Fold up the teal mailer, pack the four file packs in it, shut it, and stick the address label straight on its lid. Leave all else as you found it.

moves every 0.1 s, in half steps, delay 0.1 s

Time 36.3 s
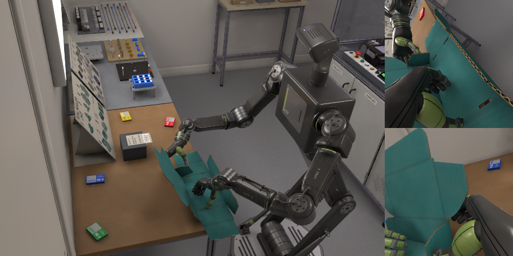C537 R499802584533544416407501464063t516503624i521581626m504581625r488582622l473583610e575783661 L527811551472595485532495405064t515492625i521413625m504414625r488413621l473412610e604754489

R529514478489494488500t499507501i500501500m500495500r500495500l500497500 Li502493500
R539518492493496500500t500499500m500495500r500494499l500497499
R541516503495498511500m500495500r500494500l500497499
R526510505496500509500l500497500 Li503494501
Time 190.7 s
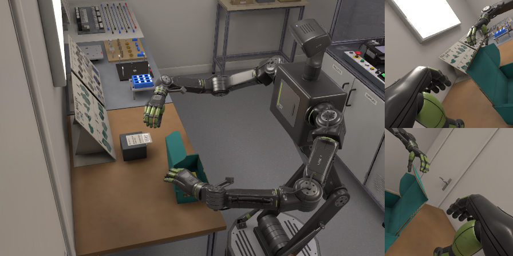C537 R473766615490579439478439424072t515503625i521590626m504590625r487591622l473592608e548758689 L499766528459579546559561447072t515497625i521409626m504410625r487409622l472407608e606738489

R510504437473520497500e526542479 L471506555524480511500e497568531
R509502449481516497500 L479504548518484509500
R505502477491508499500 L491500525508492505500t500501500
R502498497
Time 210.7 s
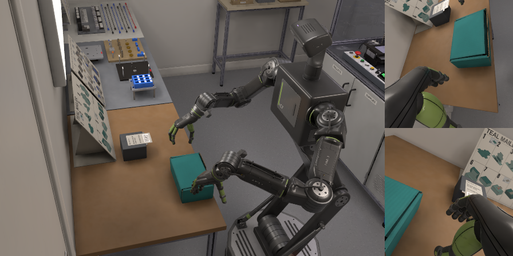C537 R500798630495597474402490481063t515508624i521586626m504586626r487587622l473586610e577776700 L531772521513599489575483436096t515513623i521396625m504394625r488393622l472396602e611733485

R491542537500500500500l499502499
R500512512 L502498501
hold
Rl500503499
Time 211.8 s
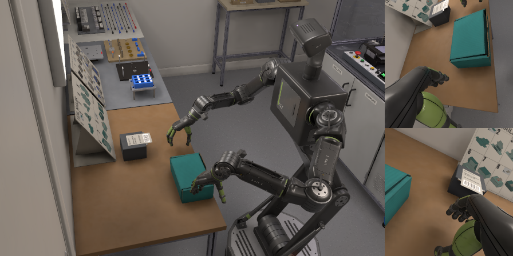C537 R499804634495597474402490481063t515508624i521586626m504586626r487587622l474583611e580776703 L530773521513599489575483436096t515512623i521396625m504394625r488393622l472396602e611733485

Rl499504499
R506502475
R515510429500498500500
R522514395
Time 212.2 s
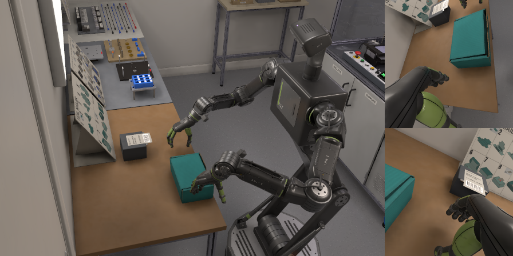C537 R500805627495597474402490481063t515508624i521586626m504586626r487587622l474584611e579778698 L530772521513599489575483436096t515512623i521396625m504394625r488393622l472396602e611733485

R529512388e488532419
R530506391l499503499
R525498395
R520496418 L505502522499494502500
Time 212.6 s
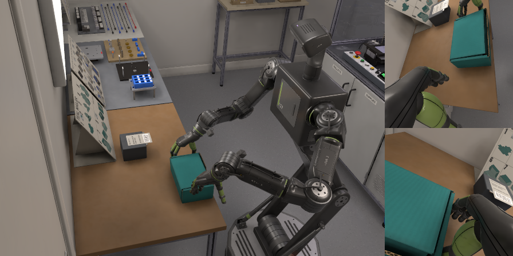C537 R506807603495597475402490481063t514508624i521586626m504586626r487587622l474584611e577785679 L530773521513599489575483436096t515512623i521396625m504394625r488393622l472396602e611733485

R511496462l499505499 L509510556499484502500
R497490512 L516518579500480500500
R487476553 L519522588500478500500
R482458569l499503499 L519524588500476500500
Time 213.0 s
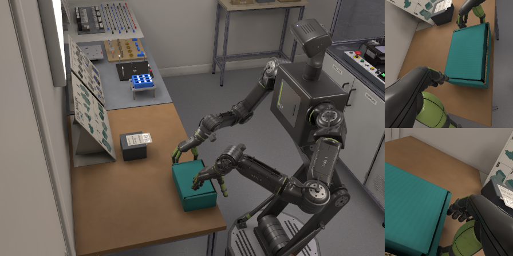C537 R506804603495597475402490481063t515508624i521586626m504586626r487587622l473588610e576784678 L533777536514599491583483447096t515512623i521396625m504394625r488393622l472396602e609736487

R482440557 L517522585500476500500
R482428546 L511516564500482500500
R486428541l500501499 L505506529500492500500
R491446532
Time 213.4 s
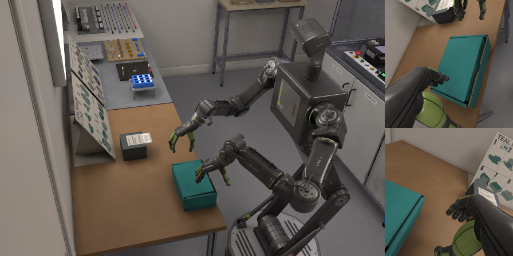C537 R501790614495597474402490481063t515508624i521586626m504586626r487587622l473587610e571780685 L535780549515599493589483458096t515512623i521396625m504394625r488393622l472396602e605740491

R497476515
R501492503
Rl499502499
hold
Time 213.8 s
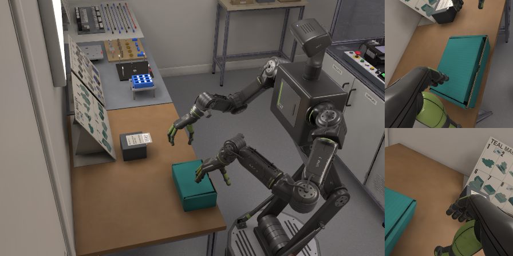C537 R501787615495597474402490481063t515508624i521586626m504586626r487587622l474585610e570779686 L535780549515599493589483458096t515512623i521396625m504394625r488393622l472396602e605740491

L510512507
Rl499503499 L524534518500498500500e510512499
Rl500503499 L527544520
L514538511
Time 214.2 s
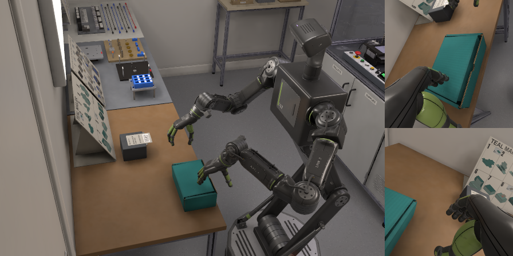C537 R501787615495597474402490481063t515508624i521586626m504586626r487587622l474584611e569779686 L539787551515599493590483459096t515512623i521396625m504394625r488393622l472396602e607742491

Rl500503499 L504530505
L500524500
Rl499503499 L503518499
hold
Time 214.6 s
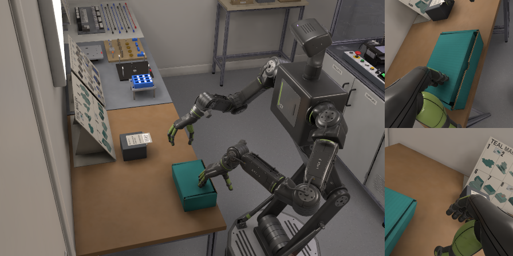C537 R501787616495597474402490481063t515508624i521586626m504586626r487587622l474583611e569779686 L539791552513599493590485459096t515512623i521396625m504396625r488393622l472396602e608744491

L506516499
Lm500496500
Lm500496501
L506514499m500495501
Lm500494501
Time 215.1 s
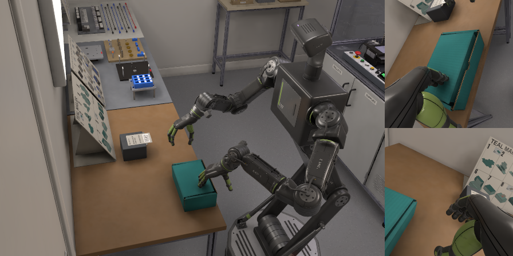C537 R501787615495597474402490481063t515508624i521586626m504586626r487587622l474583611e569779686 L539791552512599494590487459096t515512623i521396625m504396625r488393622l472396602e608744491

L506502499
L506480499m499493501
L494472517500500500500
L479480548506500513500m499500500
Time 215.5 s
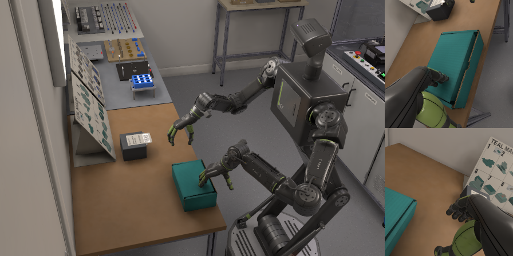C537 R501787615495597475402490481063t515508624i521586626m504586626r487587622l474583611e569779686 L538788553513599494590486459096t515512623i521396625m504390626r488393622l472396602e607744491

L471494567510500521500m500503499
L468502575513500525500m500504499
L469506573511500526500
L468506568511500526500
